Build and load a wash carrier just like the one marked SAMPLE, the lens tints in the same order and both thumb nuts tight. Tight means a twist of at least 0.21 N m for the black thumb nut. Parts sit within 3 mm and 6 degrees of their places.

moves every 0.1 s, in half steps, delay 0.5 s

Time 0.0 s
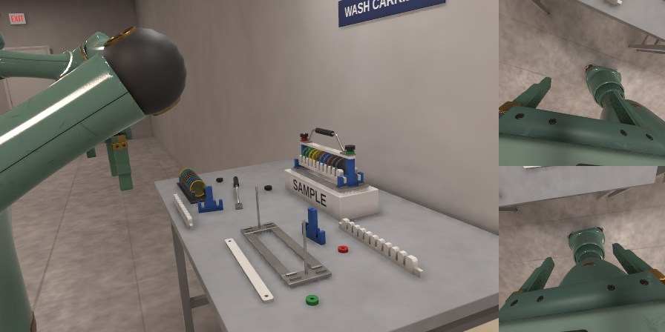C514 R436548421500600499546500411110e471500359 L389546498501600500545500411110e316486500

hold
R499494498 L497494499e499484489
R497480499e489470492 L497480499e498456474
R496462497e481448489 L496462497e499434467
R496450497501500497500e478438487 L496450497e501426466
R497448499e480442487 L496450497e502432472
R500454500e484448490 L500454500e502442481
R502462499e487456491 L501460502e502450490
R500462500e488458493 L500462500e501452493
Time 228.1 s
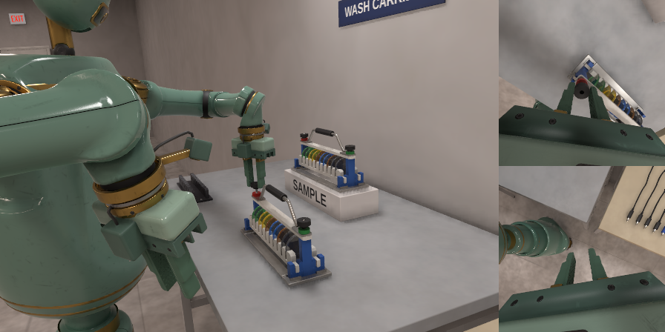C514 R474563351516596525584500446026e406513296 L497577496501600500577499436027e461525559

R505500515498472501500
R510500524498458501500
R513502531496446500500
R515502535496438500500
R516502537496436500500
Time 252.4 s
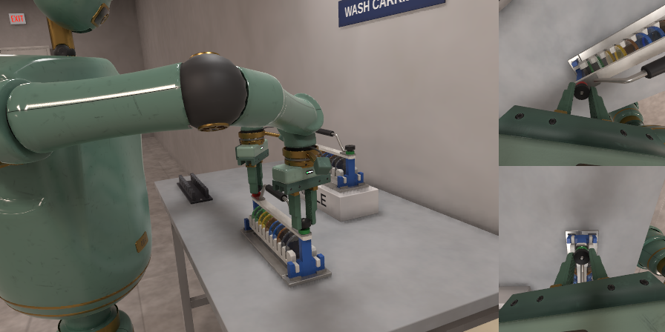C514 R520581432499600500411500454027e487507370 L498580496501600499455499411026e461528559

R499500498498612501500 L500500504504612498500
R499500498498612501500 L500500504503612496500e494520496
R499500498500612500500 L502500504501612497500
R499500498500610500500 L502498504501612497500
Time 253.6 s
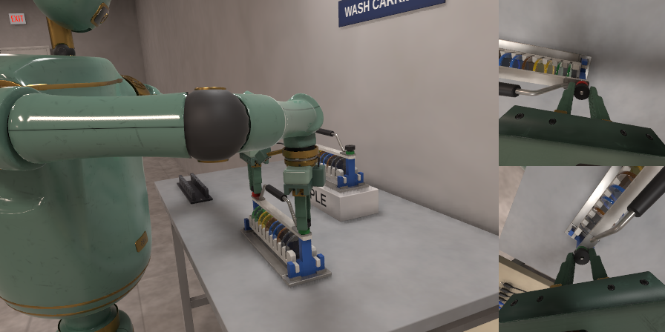C514 R520581432500600500540500592027e487518368 L497580496500600499479501598026e460537557

R497502499501600502500 L502498499501602497500e495528489
R497502499499584503500 L502498499501586497500
R497502499498558501500 L502498499501558497500
R497502499500526500500 L502498499499526498500
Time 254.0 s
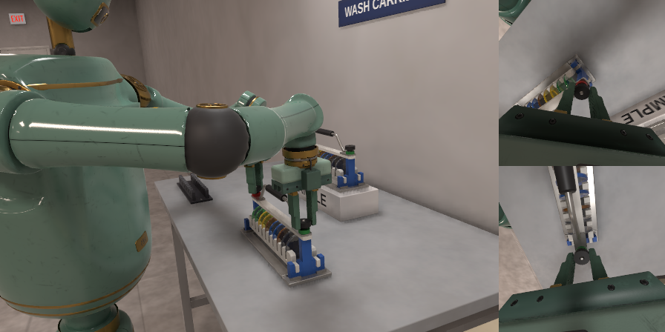C514 R520581432500600500594500533027e486522368 L497580496500600499558500582026e459541556

hold
hold
R497502499501500502514 L500498500501500497515
R497502499501500502509 L500498500501500497509
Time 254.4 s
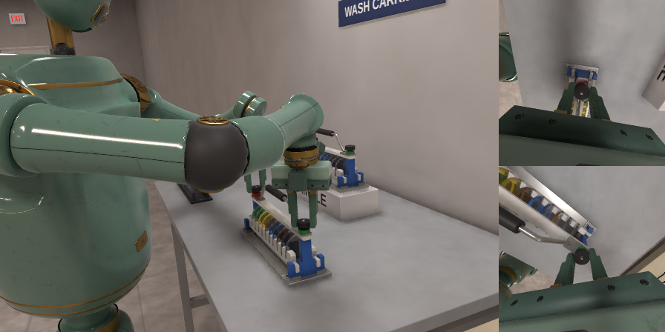C514 R520581432500600500592500461027e485526368 L497580497500600500598500521026e458546554

R499500498500498500500
L499500498
R498498501500492500500 L499500498500492500500
R498498501500456500500 L499500498498456501500
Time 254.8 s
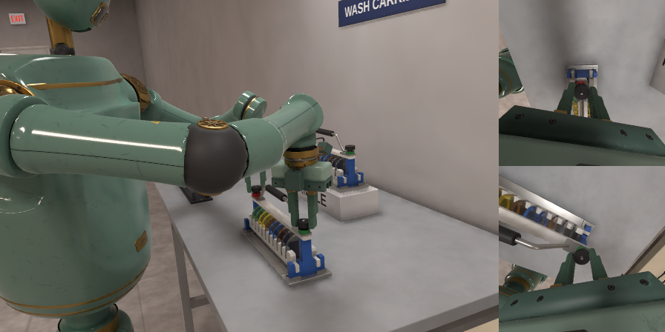C514 R520581432500600500587500450027e485527368 L497580497500600499600500510026e458547554

R500498500500416500500 L500498500498416501500
R500498500500396500500 L498498501500396500500e504478512
R500498500500392500500 L498498501500392500500
R500498500500392500500 L499500498498392501500
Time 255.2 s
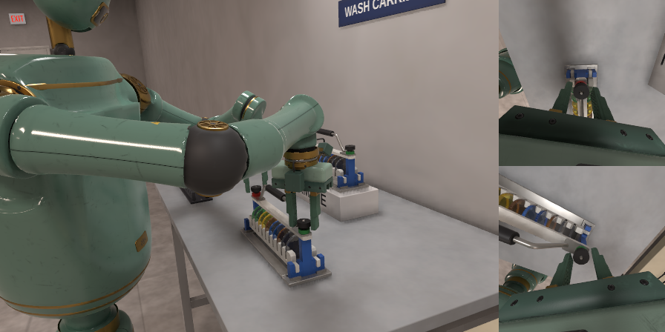C514 R520581432499600500587501450036e485527368 L497580496501600500600499510035e458547554

R498498501502392499500 L500498500498392501500
R498498501502392499500 L498498501500392500500
R500498500499394498500 L498498501500394500500e502486504
R500500500499394498500e501488502 L500498500499394498500
